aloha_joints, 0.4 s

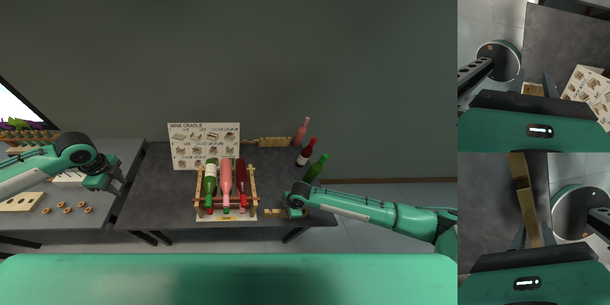R joints 37 57 -80 112 49 -69 -30, 398 -282 61, 0 0 -100, -100 -1 0, 34. L joints 26 81 -34 130 79 -89 -45, 400 399 321, 0 0 -100, 100 2 0, 38. Torso joints 799. Base. Head 0 49. Camera 131 1 827, 65 0 -76, 0 -100 0
[0.457, 1.409, -0.598, 2.261, 1.372, -1.558, -0.780, 0.35, 0.647, 0.988, -1.404, 1.958, 0.849, -1.213, -0.519, 0.31, 0.799, 0.000, 0.000, 0.000, -0.001, 0.860]

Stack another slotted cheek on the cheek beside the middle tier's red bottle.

[0.457, 1.408, -0.598, 2.261, 1.372, -1.558, -0.781, 0.35, 0.649, 0.989, -1.403, 1.957, 0.852, -1.213, -0.522, 0.00, 0.799, 0.000, 0.000, 0.000, 0.001, 0.862]
